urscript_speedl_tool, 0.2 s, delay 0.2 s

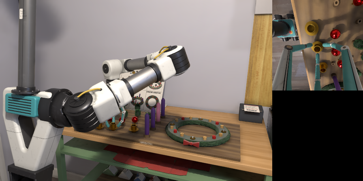R -119 477 1138, 0 100 0, 84 0 55, 43, tips 0 -28 200, 24 14 200, -24 14 200. Base. Camera 1371, 0 25 97, 100 1 0

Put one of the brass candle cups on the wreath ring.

speedl(in_tool([0.000, 0.000, 0.000, 0.00, 0.00, 0.00]), a=5)
rq_move(212)
set_thumb([0.000, 0.043, -0.002])
set_index([-0.037, -0.022, 0.000])
set_middle([0.037, -0.022, 0.000])
set_base([0.000, 0.000, 0.00])
